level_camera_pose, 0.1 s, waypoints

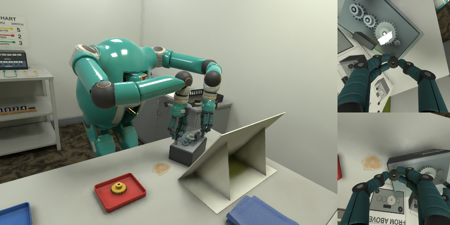R 69 394 787, -1 100 -1, 62 1 79, 16, tips 0 -18 146, 12 14 146, -12 17 146. L 202 394 874, -1 100 0, -9 0 100, 16, tips 0 18 145, 12 -15 146, -12 -16 146. Base. Camera 519, 3 35 93, 100 -9 0
R517599447499600499562501579016t500500500i500500500m500500500 L550599468499600500491500600016t500500500i500500500m500500500 B500500500

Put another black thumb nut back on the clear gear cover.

R517599447499600499546501589021t500498499i500504500m500503500 L550599468498600500473499596021t500502499i500496500m500496500
